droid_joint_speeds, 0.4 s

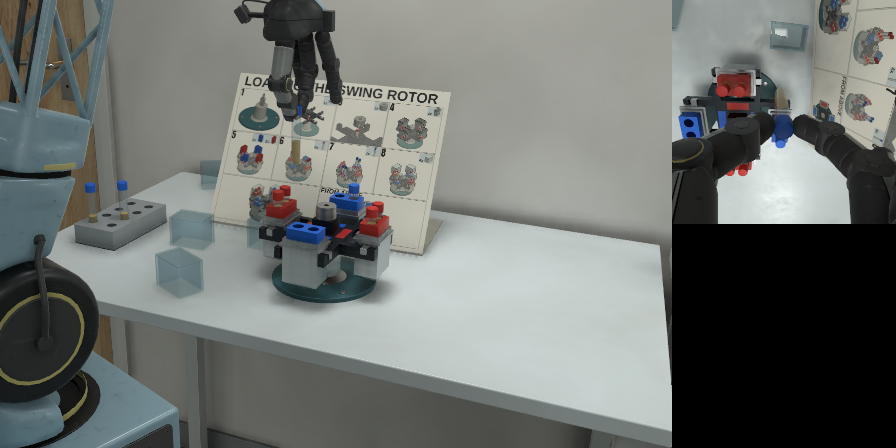R joints 0 12 20 97 -4 69 2, 640 177 265, 5 2 -100, 94 33 5, 13, tips 0 -20 175, 30 101 174, 0 17 177, -30 96 176. Torso joints 321. Base. Camera -213 -663 514, 70 61 -36, 67 -74 3

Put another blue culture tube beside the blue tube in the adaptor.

[0.14, 0.04, -0.08, -0.05, 0.02, 0.00, -0.23, 1.00, 0.000, 0.000, 0.000, 0.000, 0.000, 0.000, 0.000, 0.000, 0.000, 0.000, 0.000, 0.000, 0.000, 0.000, 0.000, 0.000]
